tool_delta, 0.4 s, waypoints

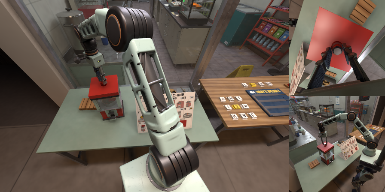R -273 466 548, 0 100 0, -76 0 65, 36. Base. Camera 824, 0 75 66, 100 0 0

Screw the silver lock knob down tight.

R500500499500500390500 B500500500
